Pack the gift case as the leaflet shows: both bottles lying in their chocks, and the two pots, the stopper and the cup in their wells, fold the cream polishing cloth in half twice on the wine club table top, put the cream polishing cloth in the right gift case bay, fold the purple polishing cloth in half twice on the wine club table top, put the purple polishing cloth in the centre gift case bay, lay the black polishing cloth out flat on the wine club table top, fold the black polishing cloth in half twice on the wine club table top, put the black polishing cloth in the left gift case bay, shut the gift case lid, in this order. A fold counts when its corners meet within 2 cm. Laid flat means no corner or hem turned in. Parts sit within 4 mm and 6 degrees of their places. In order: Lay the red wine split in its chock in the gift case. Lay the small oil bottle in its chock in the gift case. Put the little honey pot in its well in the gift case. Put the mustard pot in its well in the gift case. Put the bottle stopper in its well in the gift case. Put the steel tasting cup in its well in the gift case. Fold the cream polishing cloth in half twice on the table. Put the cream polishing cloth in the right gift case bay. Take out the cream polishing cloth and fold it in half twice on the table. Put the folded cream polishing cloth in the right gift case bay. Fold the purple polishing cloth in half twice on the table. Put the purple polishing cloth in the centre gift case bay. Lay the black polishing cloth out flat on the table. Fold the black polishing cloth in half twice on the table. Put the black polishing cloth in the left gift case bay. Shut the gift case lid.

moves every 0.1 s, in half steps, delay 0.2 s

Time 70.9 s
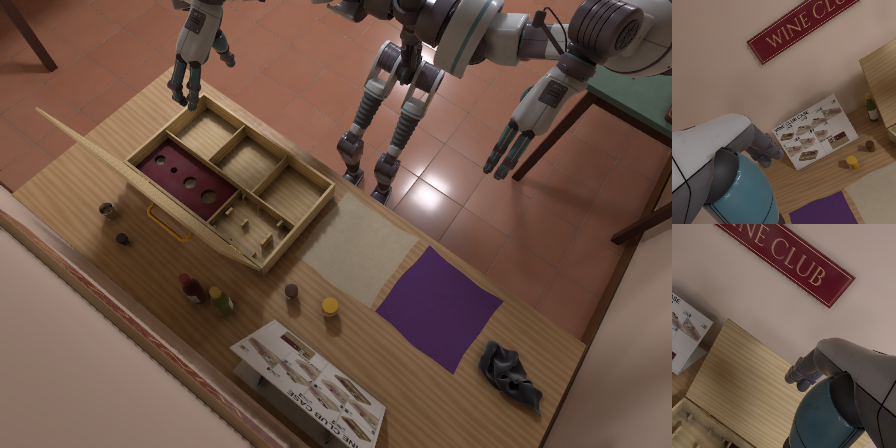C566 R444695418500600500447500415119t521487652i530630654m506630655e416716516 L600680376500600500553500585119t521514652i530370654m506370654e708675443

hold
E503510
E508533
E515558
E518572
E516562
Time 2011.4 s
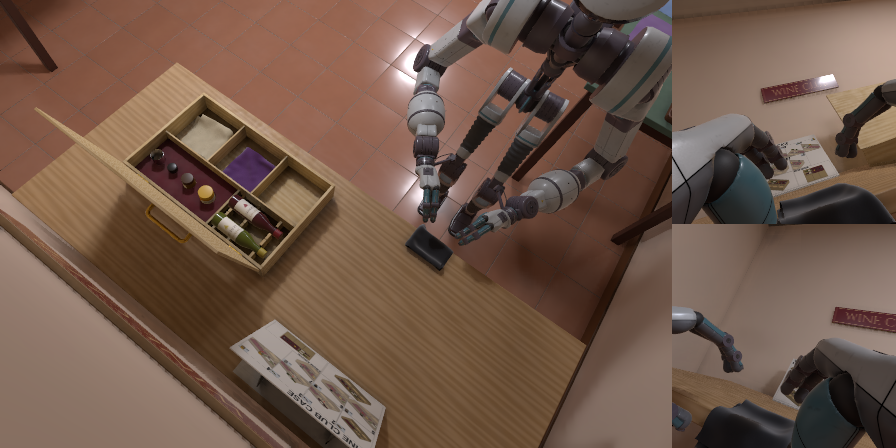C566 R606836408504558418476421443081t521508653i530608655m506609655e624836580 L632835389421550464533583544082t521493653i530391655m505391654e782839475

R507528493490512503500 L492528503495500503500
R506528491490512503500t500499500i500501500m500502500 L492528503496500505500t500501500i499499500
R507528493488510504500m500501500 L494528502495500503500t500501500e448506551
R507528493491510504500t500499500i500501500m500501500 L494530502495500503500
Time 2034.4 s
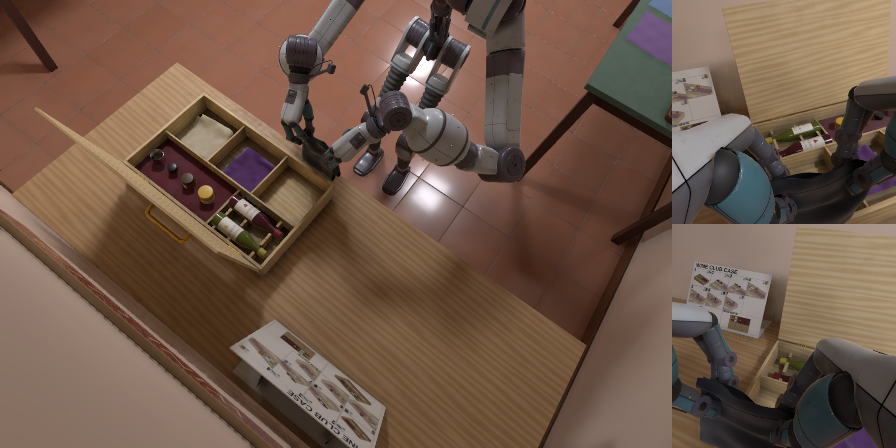C566 R498785445534591476442500418000t521545655i530565656m505565656e494821556 L517785431467591525561500579000t522452652i530432653m506431653e653792434

R478502496501498502500 L477504495
R479504495501498502500 L477504495499502498500
R479506495501498502500 L477506492499502498500
R480508492500498503500 L480506492499502498500
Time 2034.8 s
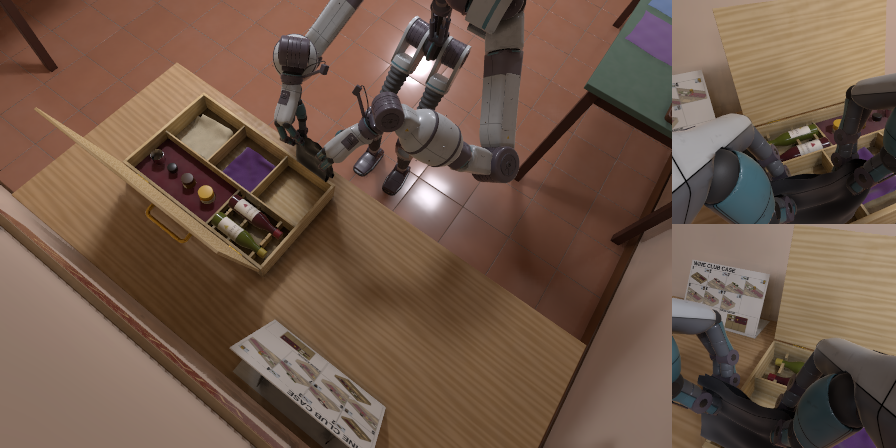C566 R493785445533592478443501418000t521545655i530565656m505565656e492820557 L512786430468592525562500578000t522452652i530432653m506431653e648791433

R481506491500496503500 L483508493499502498500
R483508493 L483508493499502498500
R483508493501498502500 L484508494499502498500
R487512495501498502500 L487510495497502500500
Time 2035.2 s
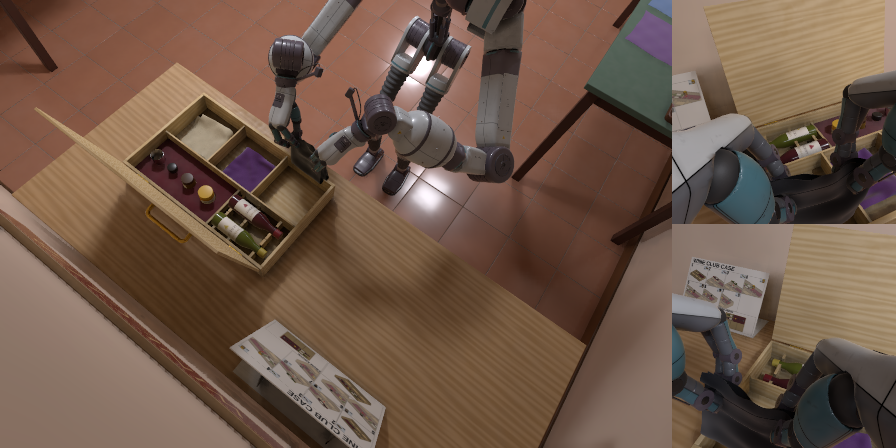C566 R489787443532592479445500416000t521545655i530565656m505565656e490819557 L508787429470592525564500577000t522452652i530432653m506431653e644791433

R489512495501498502500 L490512497497502500500
R496518498501498502500 L496516498499502498500
R500518500501498502500 L499518498500502500500
R501520502501498502500 L499520498500502500500
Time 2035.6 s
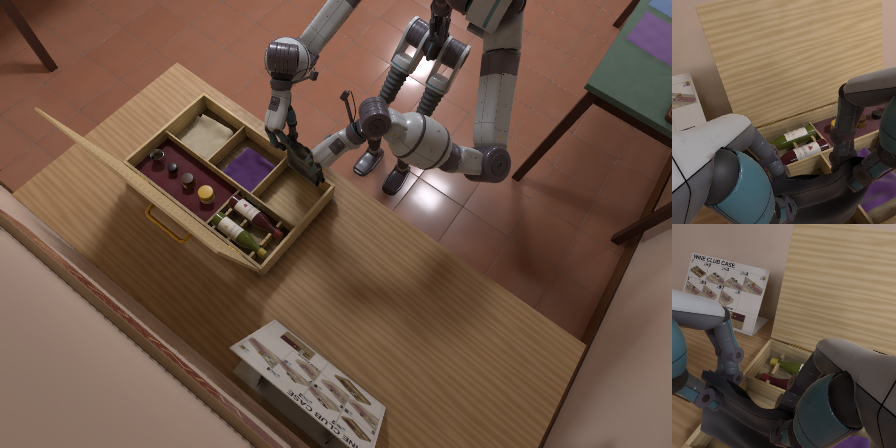C566 R486789442532593480446500416000t521545655i530565656m505565656e489818558 L505789428472593524565500576000t522452652i530432653m506431653e641791433

R498520501 L499522498499502498500
R498522501500498500500 L502522499499504498500
R501524502500496500500 L503522500
R501524502 L504522502
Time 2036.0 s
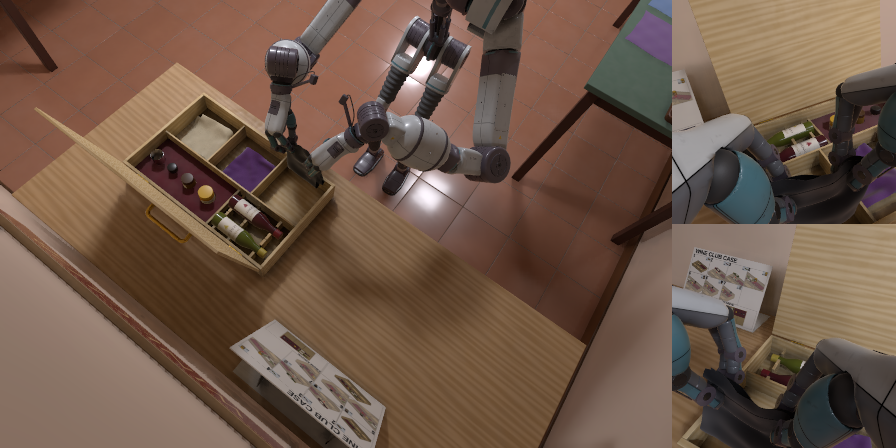C566 R486793442531593481448501415000t521545655i530565656m505565656e489819560 L505793428473593524566500575000t522452652i530432653m506431653e642792434

R502522503501498502500 L502522503498502501500
R502524503 L502524503497502500500
R502524503500498503500 L502526503e508502501
R502526503 L502526503
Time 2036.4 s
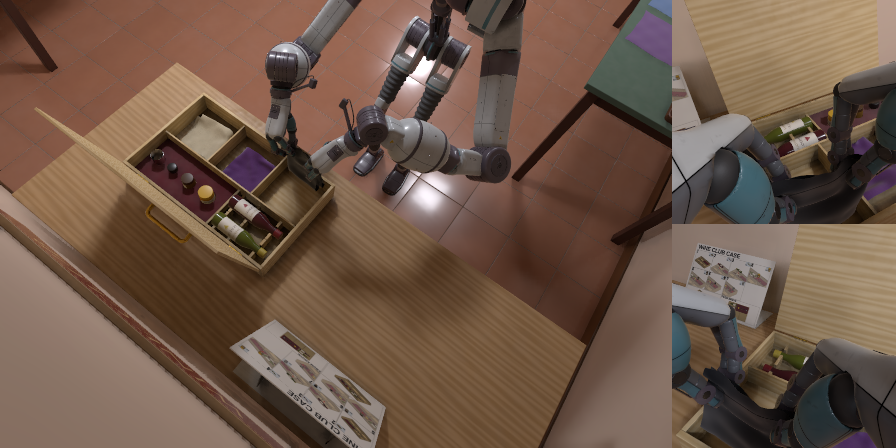C566 R486798442531593482449501414000t521545655i530565656m505565656e490821562 L505798428473593524567500574000t522452652i530432653m506431653e644794435

R501528504 L504526502500502500500
R502528503501500502500 L502526503
R502528503 L502526503499502498500
R501520502501498502500 L502520503
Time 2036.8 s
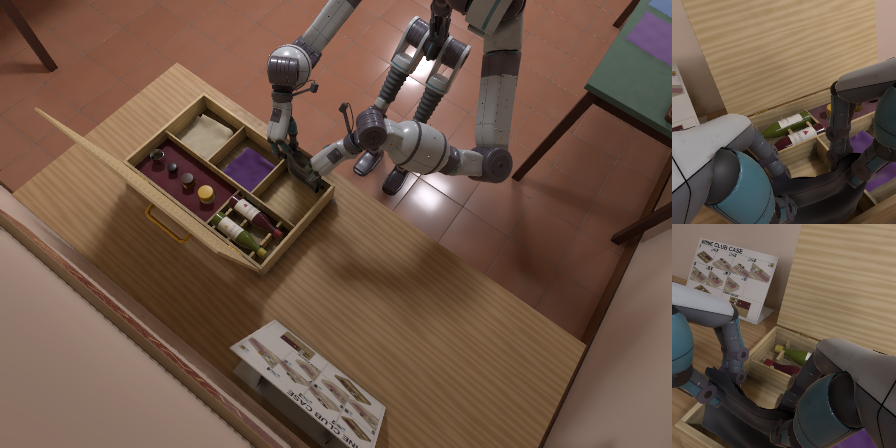C566 R486803443530594482450500413000t521545655i530565656m505565656e492823565 L506803429474594524568500573000t522452652i530432653m506431653e646796436

R501514502 L501514502
hold
L500502500
hold
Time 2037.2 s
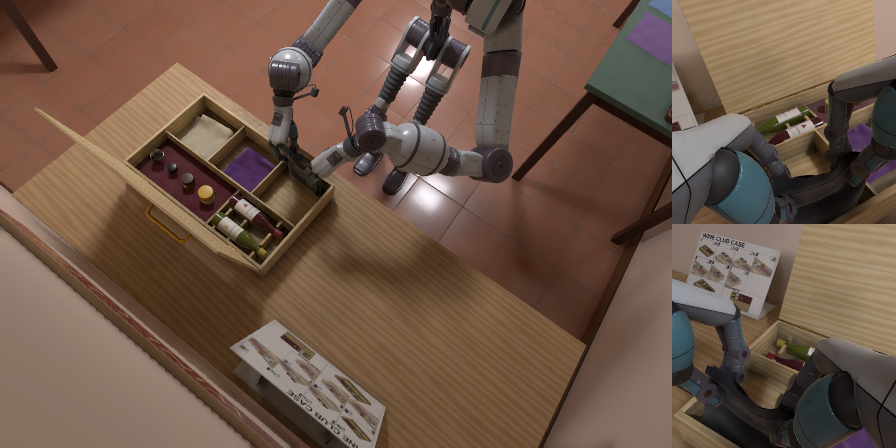C566 R487807443530594483451500413000t521545655i530565656m505565656e493825567 L506807429475594523569500573000t522452652i530432653m506431653e647797437

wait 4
L503498500
hold
hold
hold
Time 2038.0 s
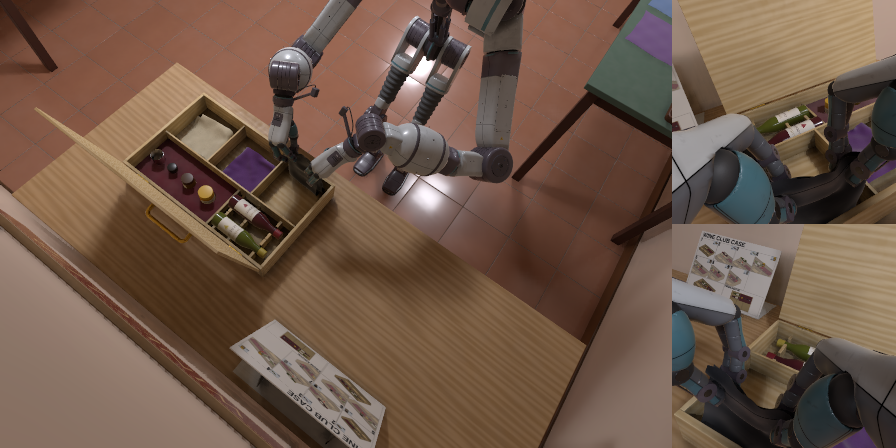C566 R487808444530594483451500413000t521545655i530565656m505565656e493825568 L506808429475594523569500573000t522452652i530432653m506431653e647797437

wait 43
R498504501502500499500 L500504500502500499500
R498508501 L500506500
R498510501502500499500 L500510500502500499500
R501510502502500499500 L503510500502500496500
R501512502503500498500 L503510500
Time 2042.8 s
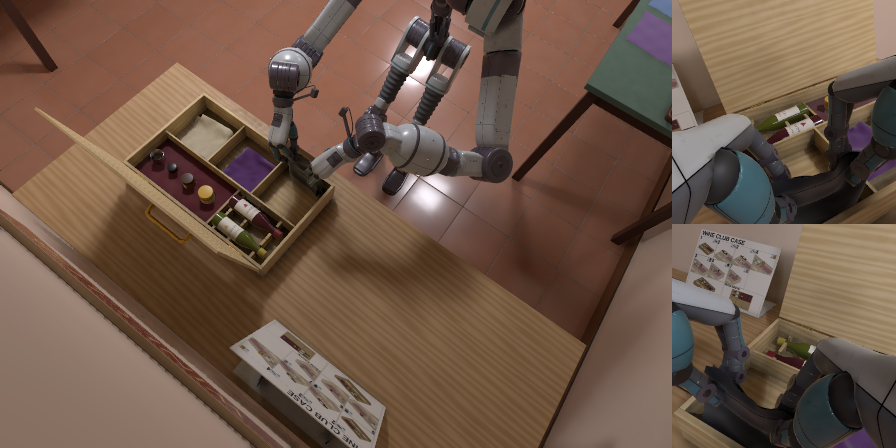C566 R487809444530594484451501413000t521545655i530565656m505565656e493825568 L506808429475594524569499573000t522452652i530432653m506431653e647797437

R500512500 L500510500503500498500
R497510500504500499500 L499512498503500498500
R499510498 L498512494
R497510495504500499500 L497510492500502497500
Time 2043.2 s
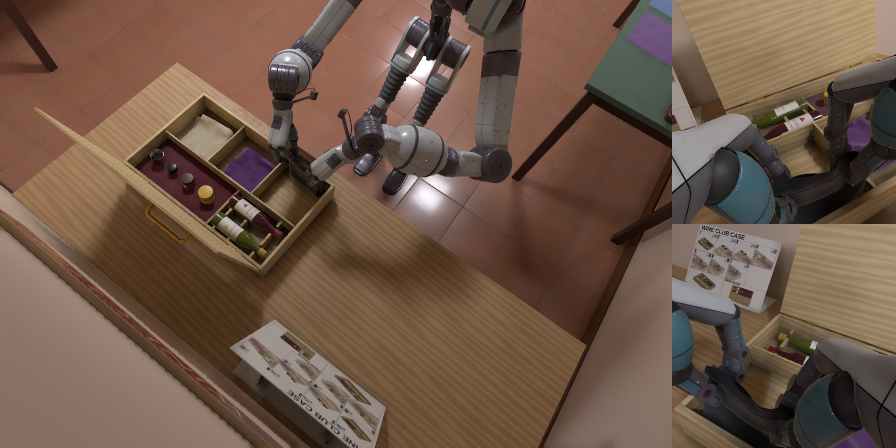C566 R487811444531594486451503413000t521545655i530565656m505565656e493825568 L506811430477594526569496573000t522452652i530432653m506431653e646798438

R495512493504498499500 L495510493502502496500
R494508492 L495506493502502496500
R494508492503498500500 L494508492
R494508492503498500500 L494508492500502497500
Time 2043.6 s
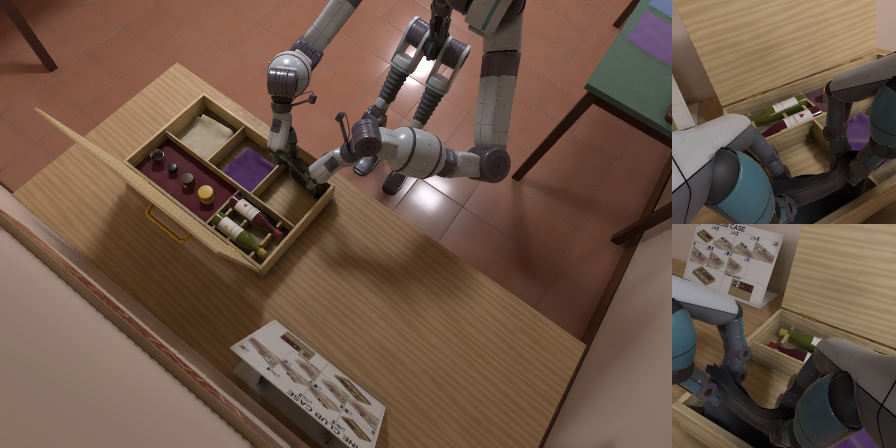C566 R486813443532594489451506413000t521545655i530565656m505565656e493825567 L506813429480594527569494572000t522452652i530432653m506431653e645798438

R493508490504498499500 L493508490499502496500
R493510490504496499500 L492508489499502496500
R490510490 L492510489502504496500
R490510490503496500500 L492510489502504496500
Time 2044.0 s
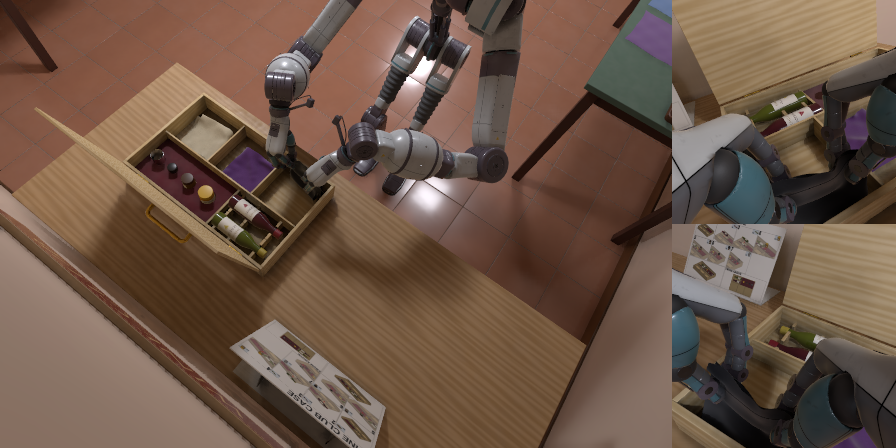C566 R485815441532594491453508412000t521545655i530565656m505565656e492824565 L504815427482594528570492571000t522452652i530432653m506431653e643797437

R491508487503496500500 L491508487
R491508487503496500500 L491506487500502497500
R490508490503498500500 L494508487500504497500
R490508490501498502500 L494508487
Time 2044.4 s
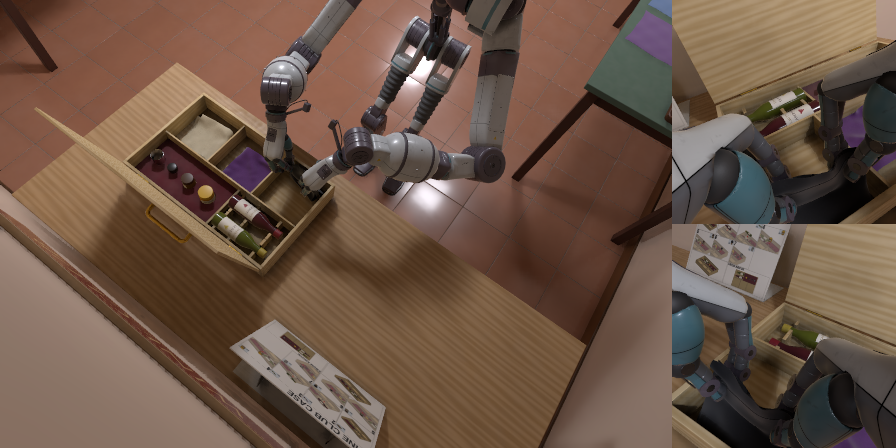C566 R484817439533594495455510411000t521545655i530565656m505565656e491822563 L502817425485594529571490569000t522452652i530432653m506431653e640796437

R489508488501498502500 L494510487499502498500
R492508489501498502500 L494508487497502500500
R492508489500498503500 L492506489
R492508489500496503500 L494508487500502500500
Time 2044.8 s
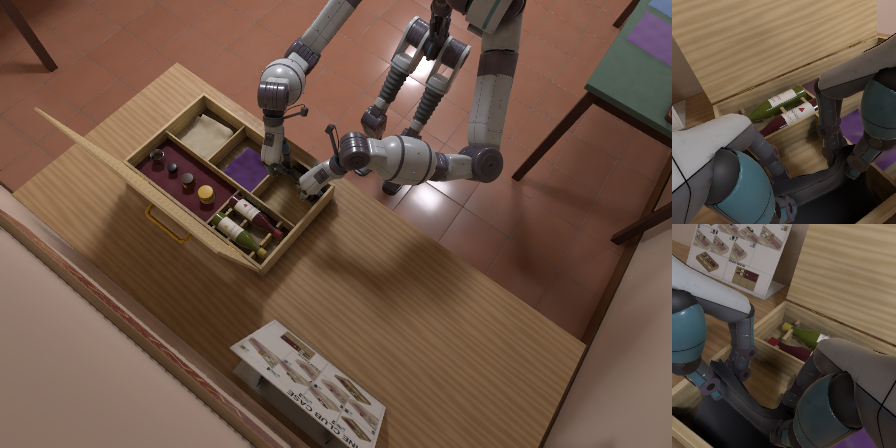C566 R482819436532595496457511411000t521545655i530565656m506565656e491821561 L501819422487595529573489568000t522452652i530432653m506431653e638796436

R490508490 L494508487500504500500
R490510490 L492510489
R490514490500498503500 L492512489497502500500
R492512489 L494512487496502498500
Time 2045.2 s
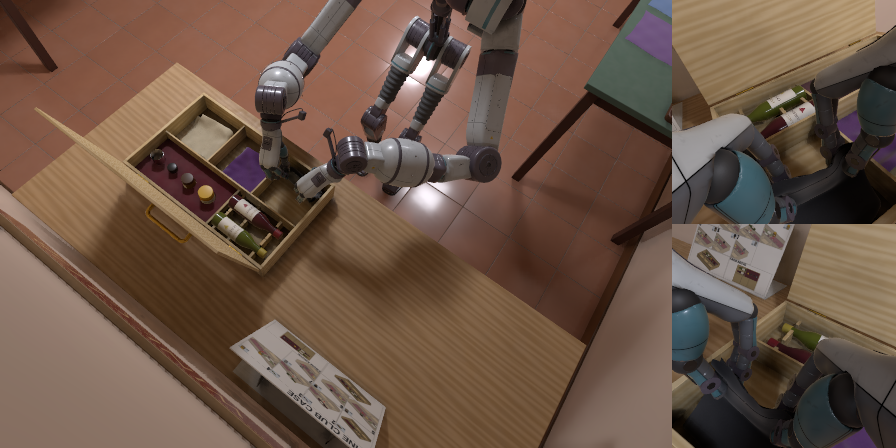C566 R480820434531595497458511410000t521545655i530565656m506565656e490820559 L499820420488595529574489566000t522452652i530432653m506431653e636796436

R493512490501498504500 L494510487494502499500
R491510491501498504500 L494510487
R491512491499498506500 L494510487497502500500
R493510493 L493508490497502500500
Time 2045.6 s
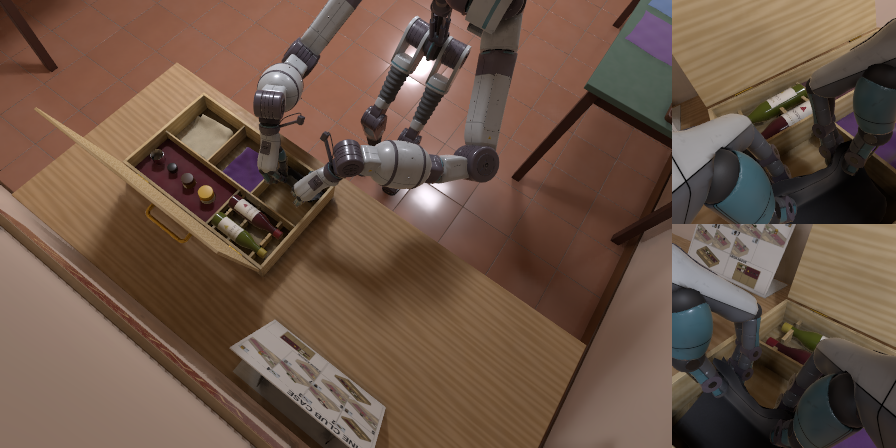C566 R479823432529596498459510409000t521545655i530565656m506565656e490819558 L498823418489596527575490565000t522452652i530432653m506431653e635795436

R493508497 L495506493
hold
R498500501
hold
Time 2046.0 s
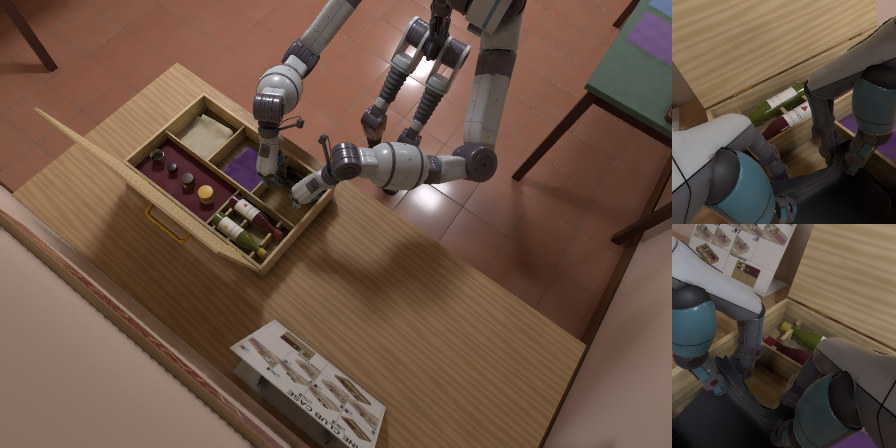C566 R477825430528596497460509409000t521545655i530565656m506564656e490819558 L496825416490596526575490565000t522452652i530432653m506431653e633796437

hold
hold
hold
hold
hold
hold
R498500501
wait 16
R497502500 L500502497
R495504496 L501506494498500501500
R492506496500498503500 L499508491
R491508494 L497510490498500501500
